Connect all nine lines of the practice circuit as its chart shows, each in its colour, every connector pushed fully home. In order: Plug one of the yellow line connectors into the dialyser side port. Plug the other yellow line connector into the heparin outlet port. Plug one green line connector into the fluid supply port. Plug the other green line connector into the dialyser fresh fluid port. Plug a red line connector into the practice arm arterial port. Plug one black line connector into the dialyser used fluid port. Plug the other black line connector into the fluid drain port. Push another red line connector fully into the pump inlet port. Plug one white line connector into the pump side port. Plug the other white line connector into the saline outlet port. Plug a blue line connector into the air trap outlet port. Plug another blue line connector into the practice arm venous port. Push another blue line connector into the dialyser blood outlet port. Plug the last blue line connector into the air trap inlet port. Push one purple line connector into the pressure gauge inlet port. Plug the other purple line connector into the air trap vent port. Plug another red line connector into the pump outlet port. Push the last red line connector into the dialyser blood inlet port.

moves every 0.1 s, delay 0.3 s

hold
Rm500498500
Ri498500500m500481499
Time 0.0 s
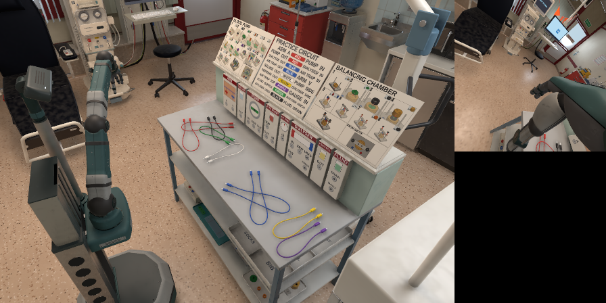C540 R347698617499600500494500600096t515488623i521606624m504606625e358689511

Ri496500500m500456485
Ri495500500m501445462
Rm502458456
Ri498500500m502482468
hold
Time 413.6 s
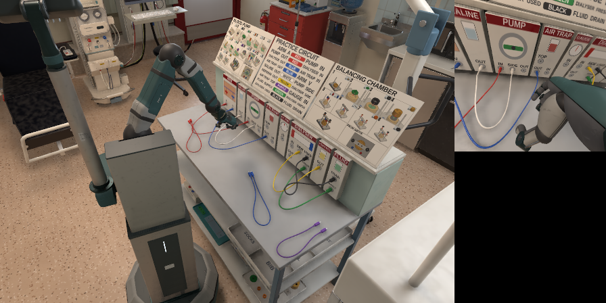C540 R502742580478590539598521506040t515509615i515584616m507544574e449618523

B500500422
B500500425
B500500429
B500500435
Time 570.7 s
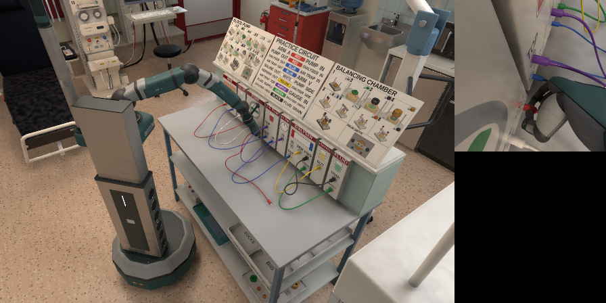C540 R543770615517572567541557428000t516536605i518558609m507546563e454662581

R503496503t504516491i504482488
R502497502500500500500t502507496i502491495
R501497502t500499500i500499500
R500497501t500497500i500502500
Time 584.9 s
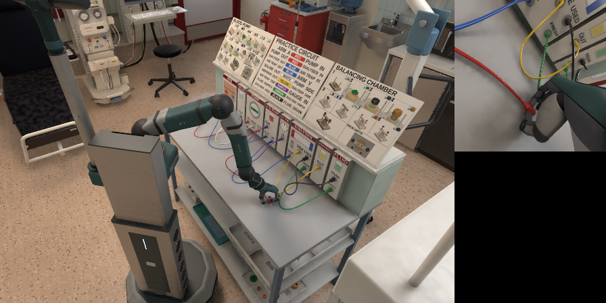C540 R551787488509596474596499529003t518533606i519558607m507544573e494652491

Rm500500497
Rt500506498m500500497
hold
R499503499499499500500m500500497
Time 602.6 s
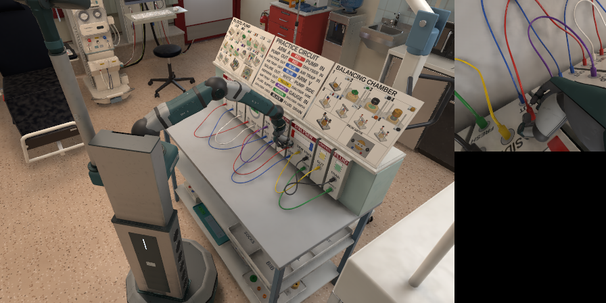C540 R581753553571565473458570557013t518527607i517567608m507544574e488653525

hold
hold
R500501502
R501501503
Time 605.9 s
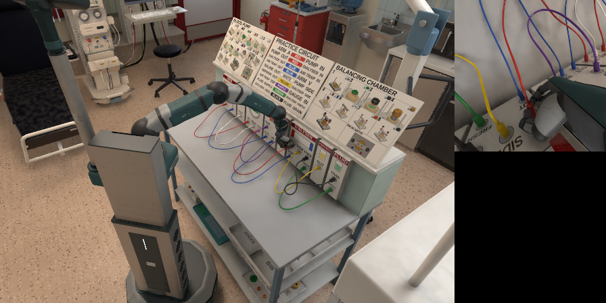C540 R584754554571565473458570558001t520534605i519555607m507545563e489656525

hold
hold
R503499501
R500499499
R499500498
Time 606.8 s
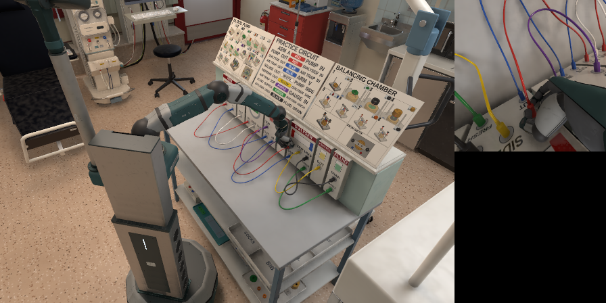C540 R583754554571565473458570558000t519535606i519555607m507545563e489655525

hold
R497500499
hold
hold
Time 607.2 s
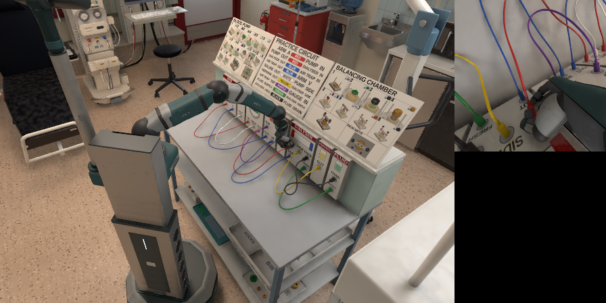C540 R583754554571565473458570558000t518535606i519555607m507545563e489655525

R499500500
R501501502
R503500503
R504500503
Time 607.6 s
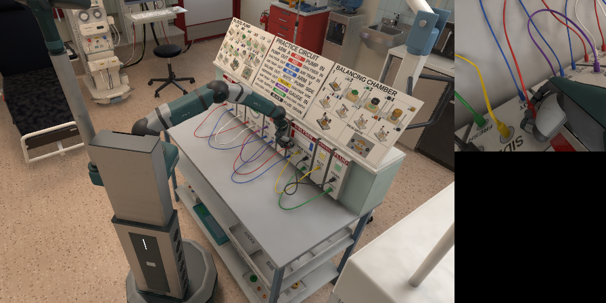C540 R583754554571565473458570558000t518535606i519555607m507545563e489655525

R506499503
R506499503
R507499503
R508499504
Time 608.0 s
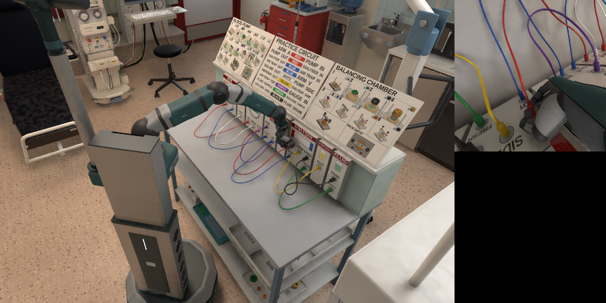C540 R584754554571565473458570558000t519535605i519555607m507545563e490657525

hold
hold
hold
R505499502t500509496i502491496
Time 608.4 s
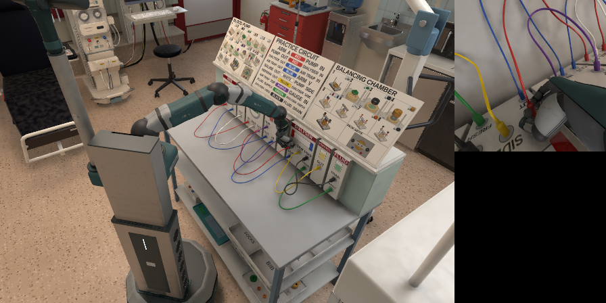C540 R584754554571565473458570558000t520535605i519555607m507545563e490657526

R502500500t499500500i500499500
R501500500t500498501i499502500
R500501499t500496500i499503499
R499501499t498491500i498511499m500499503
R499500498t497491501i498512500m500499506
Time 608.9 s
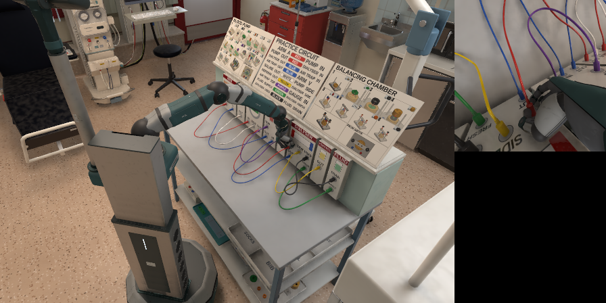C540 R584754554571565473458570558002t521533606i519557608m507545563e489656525

Rt497493501i499508501
Rt498500501m500500506
R500500500t499502500m500500506
hold
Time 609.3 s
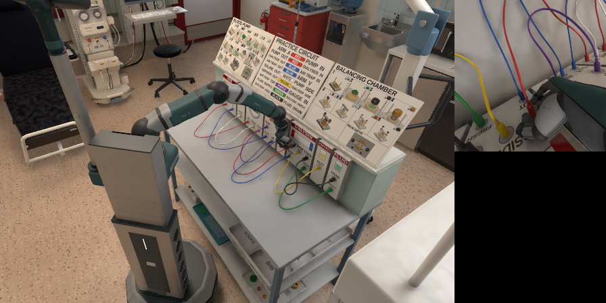C540 R584754554571565473458570558018t518524607i517568607m507544569e489656525

R498499500
R492495499
R485490497500499500500
R478487493
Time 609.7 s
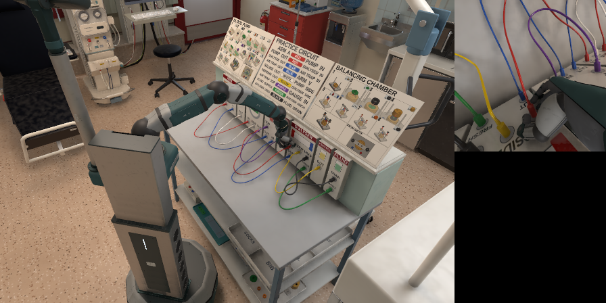C540 R583754554571565473458570558015t517526607i518568608m507544574e489655525

R472484488500500500500
R466483481500501500500
R462481476500502501500
R459481474500502501500
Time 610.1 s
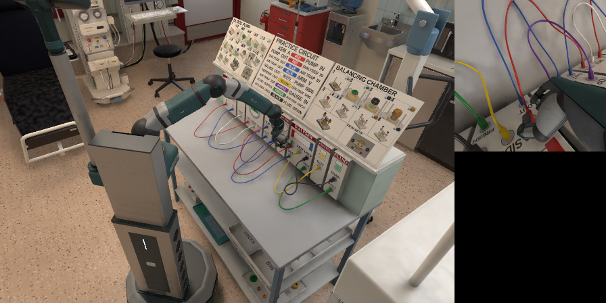C540 R575749551572565474458570558015t517526606i518568608m507544574e484644523

R458481472500502501500
R458481471500502501500
R459481471500502501500
R460482473500503501500
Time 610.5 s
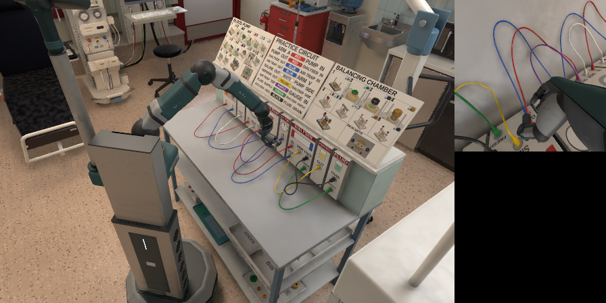C540 R555740539571564472460570559015t517526606i518568608m507544574e473627517

R461483474500503501500
R460483474500503501500
R460482473500503501500
R462482474500503501500
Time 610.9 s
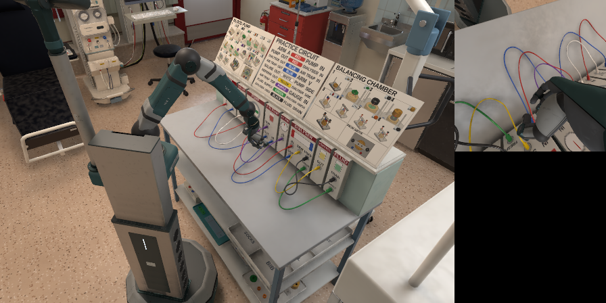C540 R538732527570564469462570560015t517526606i518568608m507544574e459614510

R467483476500503501500
R474486480500503501500
R480490484
R489495490500502501500
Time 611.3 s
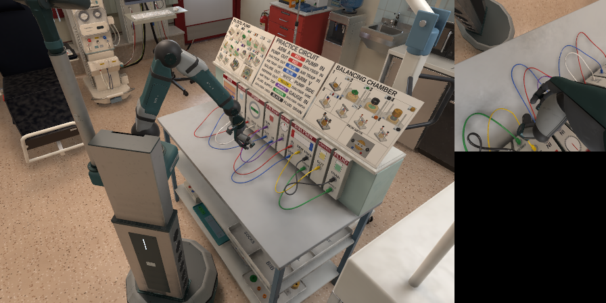C540 R522725517569565467464570562015t517526606i518568608m507544574e444606503

R497499496500501500500
hold
hold
hold
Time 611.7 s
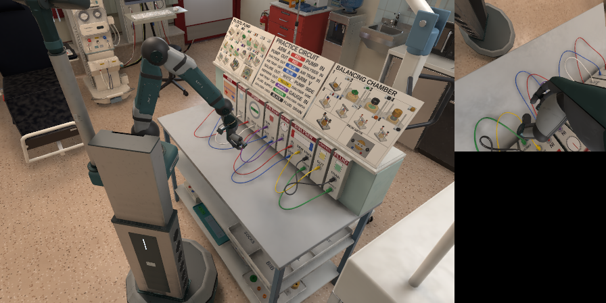C540 R518723514568565465465570562015t517526606i518568608m507544574e437603501

hold
hold
hold
hold
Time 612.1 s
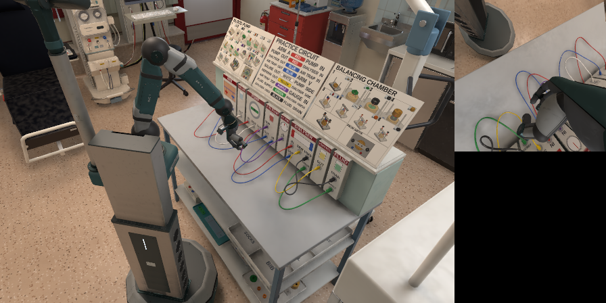C540 R518723514568565465465570562015t517526606i518568608m507544574e437603501

hold
hold
hold
hold
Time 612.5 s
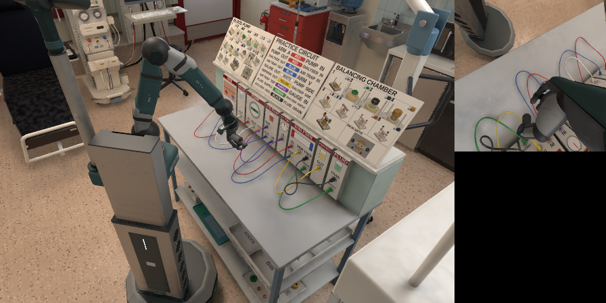C540 R518723514568565465465570562015t517526606i518568608m507544574e437603501

hold
hold
hold
hold
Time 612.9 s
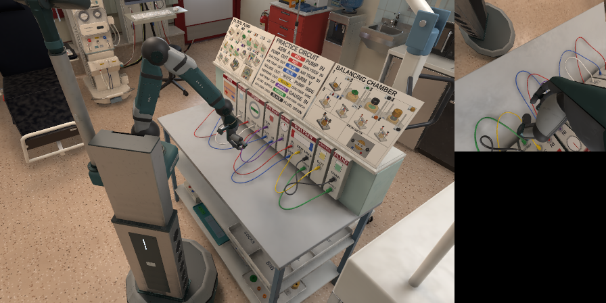C540 R518723514568565465465570562015t517526606i518568608m507544574e437603501

done
